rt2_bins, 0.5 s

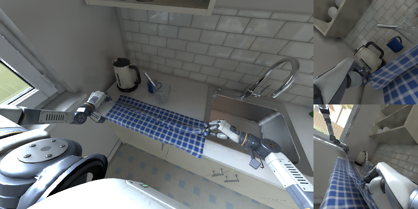R 408 -119 1021, 3 66 -75, 39 68 62, 0, tips 14 42 125, 22 50 126, 4 48 126, -12 47 122, -27 49 109. L 397 475 1021, 59 17 -79, -80 -1 -60, 0, tips 15 -47 124, 28 -50 126, 3 -49 126, -13 -47 122, -28 -49 109. Head 22 52. Camera 109 28 1525, 57 23 -79, 38 -93 0

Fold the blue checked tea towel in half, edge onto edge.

0 96 128 91 123 110 142 255 128 128 128 128 128 128 128 128 128 128 128 128 128 128 128 94 128 90 129 146 127 255 128 128 128 128 128 128 128 128 128 128 128 128 128 128 128 128 128
